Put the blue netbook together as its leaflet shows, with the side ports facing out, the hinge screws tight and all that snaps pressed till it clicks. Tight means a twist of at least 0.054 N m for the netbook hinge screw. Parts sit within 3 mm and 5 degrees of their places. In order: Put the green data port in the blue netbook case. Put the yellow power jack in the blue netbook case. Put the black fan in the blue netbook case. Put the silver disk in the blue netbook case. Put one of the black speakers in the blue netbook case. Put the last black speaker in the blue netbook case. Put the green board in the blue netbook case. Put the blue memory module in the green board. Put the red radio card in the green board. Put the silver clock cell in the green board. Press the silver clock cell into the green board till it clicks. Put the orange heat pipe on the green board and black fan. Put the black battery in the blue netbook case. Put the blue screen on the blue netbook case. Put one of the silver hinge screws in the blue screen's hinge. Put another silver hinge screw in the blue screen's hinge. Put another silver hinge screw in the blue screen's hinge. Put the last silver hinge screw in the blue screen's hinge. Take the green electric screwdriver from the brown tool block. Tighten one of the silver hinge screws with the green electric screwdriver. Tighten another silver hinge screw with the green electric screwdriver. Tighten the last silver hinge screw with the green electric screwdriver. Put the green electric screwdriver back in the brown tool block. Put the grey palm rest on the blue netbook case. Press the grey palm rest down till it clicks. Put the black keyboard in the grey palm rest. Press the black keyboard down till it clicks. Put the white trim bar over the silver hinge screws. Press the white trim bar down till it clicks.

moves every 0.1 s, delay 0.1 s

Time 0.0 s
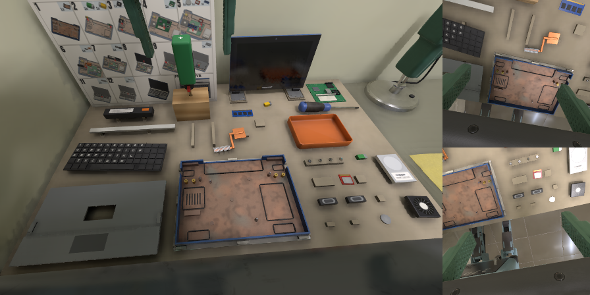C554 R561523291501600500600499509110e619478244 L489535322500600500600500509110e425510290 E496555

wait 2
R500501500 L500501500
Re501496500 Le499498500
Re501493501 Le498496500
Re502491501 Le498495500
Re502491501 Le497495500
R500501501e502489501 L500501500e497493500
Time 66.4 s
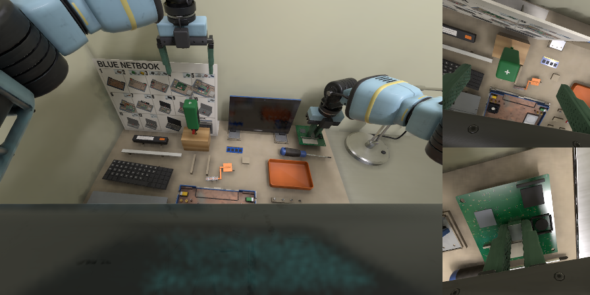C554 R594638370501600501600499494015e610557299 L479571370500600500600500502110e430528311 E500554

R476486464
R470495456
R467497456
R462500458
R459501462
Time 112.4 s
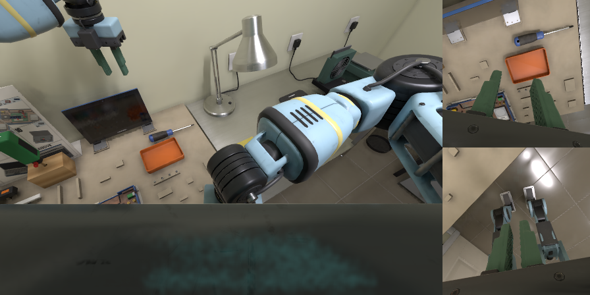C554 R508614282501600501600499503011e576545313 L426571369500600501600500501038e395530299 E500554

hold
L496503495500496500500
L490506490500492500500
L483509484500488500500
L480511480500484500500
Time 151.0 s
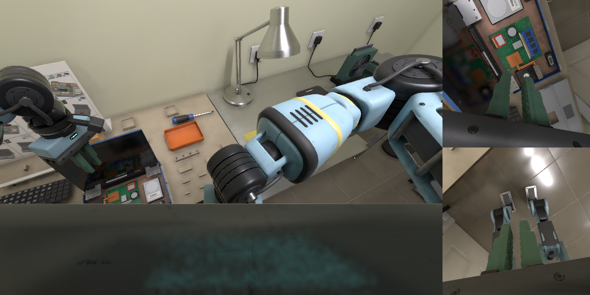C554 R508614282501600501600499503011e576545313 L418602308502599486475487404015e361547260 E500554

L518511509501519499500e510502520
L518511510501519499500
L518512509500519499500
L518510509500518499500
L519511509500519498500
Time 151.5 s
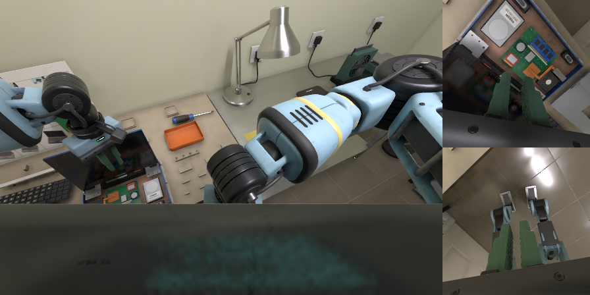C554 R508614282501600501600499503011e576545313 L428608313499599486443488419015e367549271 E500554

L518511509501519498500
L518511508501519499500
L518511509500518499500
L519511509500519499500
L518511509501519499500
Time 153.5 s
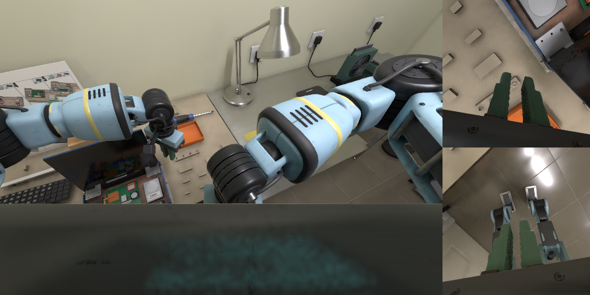C554 R508614282501600501600499503011e576545313 L456630334491599495411495545015e396560298 E500554

L499502505499519500500
L499503505499519500500
L500503504499518501500
L500502504500518501500
L500502504500519501500
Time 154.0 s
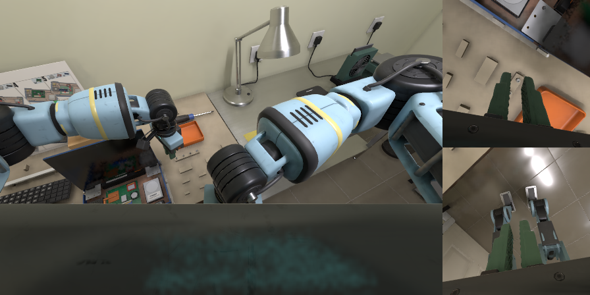C554 R508614282501600501600499503011e576545313 L456631337489599497432495573015e398559300 E500554

L499502504499519501500
L499502504499519501500
L499502504499519501500e502495502
L500502503500519501500
L500501503500519501500
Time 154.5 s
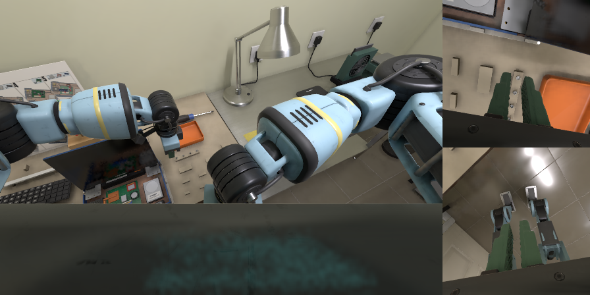C554 R508614282501600501600499503011e576545313 L456632339486599500462495592015e399558301 E500554

L500502503499519501500
L500502503499518501500
L500503503499518501500
L500503503499519501500
L500502503499519501500
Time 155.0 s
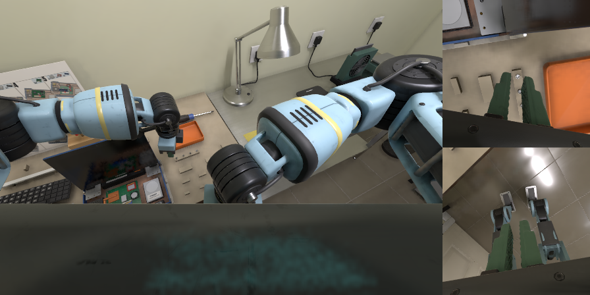C554 R508614282501600501600499503011e576545313 L456633341485599504496495600015e400557301 E500554

L500502502500519501500
L500503502500519501500
L500503502499519501500
L500503502499519501500
L500503502499519501500
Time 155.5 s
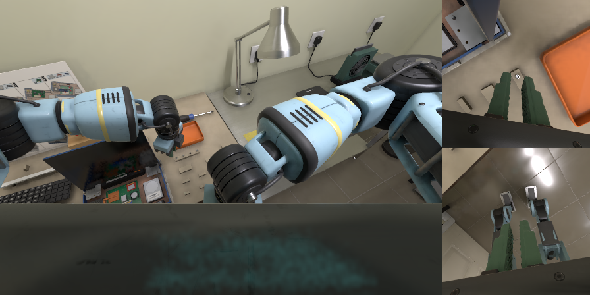C554 R508614282501600501600499503011e576545313 L456635342486599508532497595015e400557301 E500554

L500503502499517501500
L500501501500511500500
hold
hold
hold
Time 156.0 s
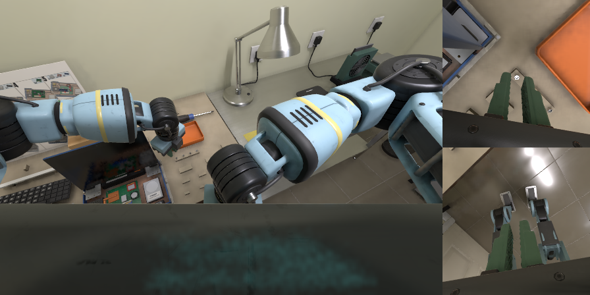C554 R508614282501600501600499503011e576545313 L456636342487599511551497586015e399556301 E500554

hold
hold
L501501501
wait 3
L500501500499508501500
L500502501499516501500
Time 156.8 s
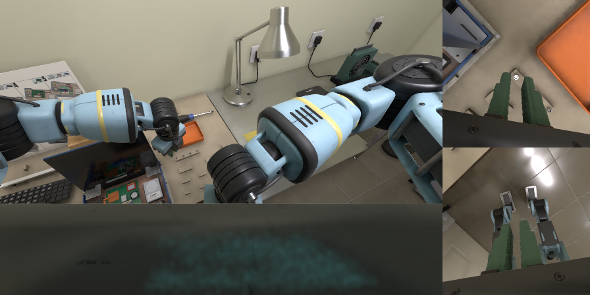C554 R508614282501600501600499503011e576545313 L456636343487599511550497586015e399556301 E500554

L500503501499519501500
L500504501500519501500
L501504501500519501500e499496501
L501503501499519501500
L500503501499518501500
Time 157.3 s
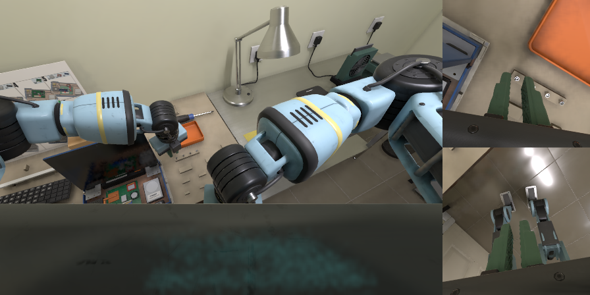C554 R508614282501600501600499503011e576545313 L456638343489598514576499565015e399555301 E500554

L500502501499516501500
L500503500499512500500
L500502500500507500500
L500501500500503500500
L500500500500501500500
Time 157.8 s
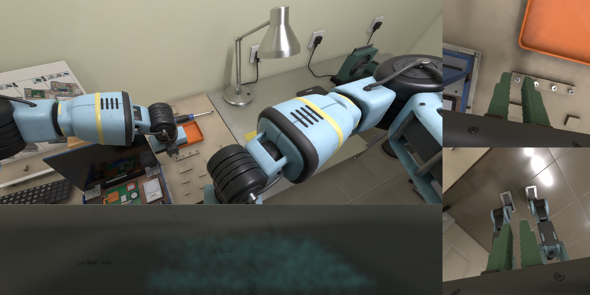C554 R508614281501600501600499503011e576545313 L456639343491598515590501544015e398555301 E500554

hold
hold
L502507499
L503514499500500499500
L503516500
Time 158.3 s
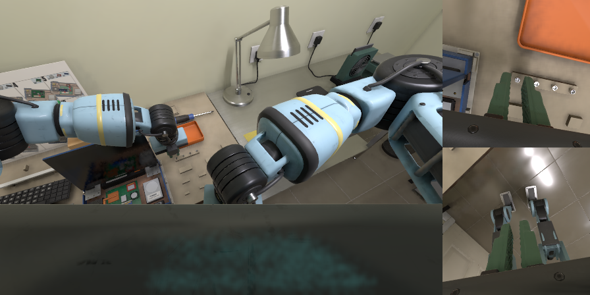C554 R508614281501600501600499503011e576545313 L457641343492598515590501543015e398555301 E500554

L502512501501500499500
L501507500
L500503500
hold
L500500500
L500500500500500500485
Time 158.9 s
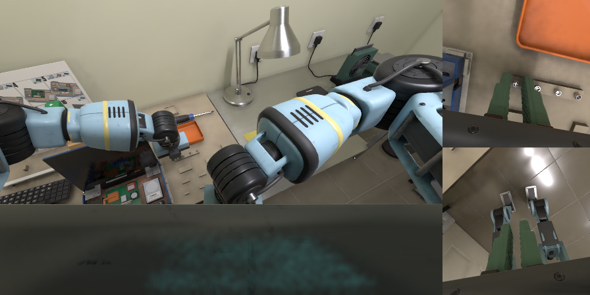C554 R508614281501600501600499503011e576545313 L457645343493598516590500543015e400558301 E500554

hold
hold
hold
L500498500
L500492500
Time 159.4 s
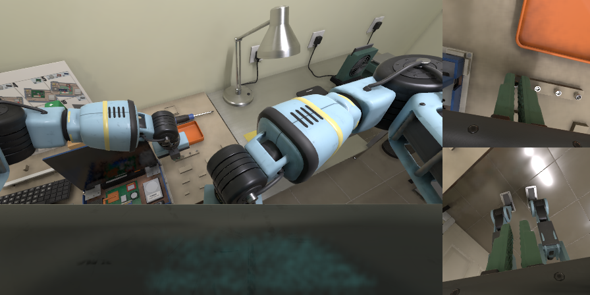C554 R508614281501600501600499503011e576545313 L457645343493598516590500543007e400558301 E500554

L500483499
L498473496
L493468489
L484476475
L474490461
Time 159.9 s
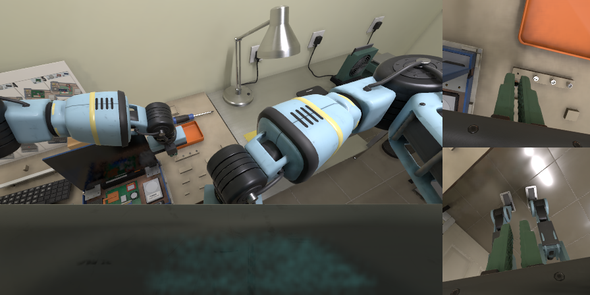C554 R508614281501600501600499503011e576545313 L456635341493598516590499543007e395553299 E500554

L465499459
L459500464e461493466
L454500469e461492461
L452500473e463494457
L451501475499500500500e465496453
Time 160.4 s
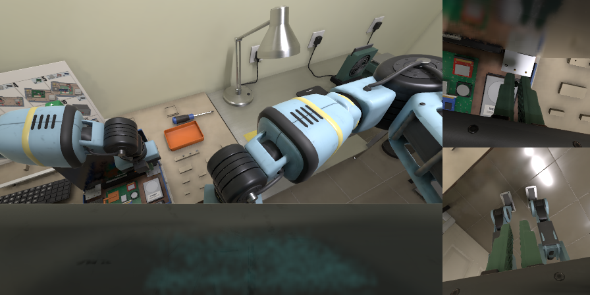C554 R508614282501600501600499503011e576545313 L437632322493598516590499543007e376549283 E500554

L451501476e469496450
L450501476e472496446
L450500476e476496443
L450501476
L451503476
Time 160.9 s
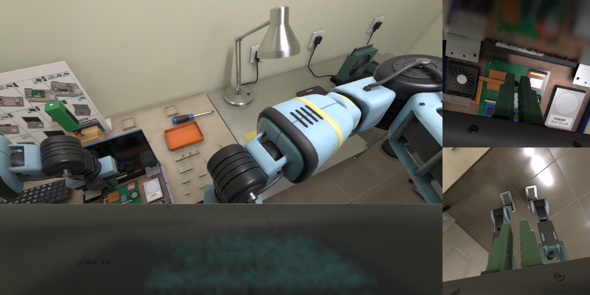C554 R508614282501600501600499503011e576545313 L411632309493598516590499543007e360547255 E500554

L457509480
L466514487
L479516498
L490514506
L497509506
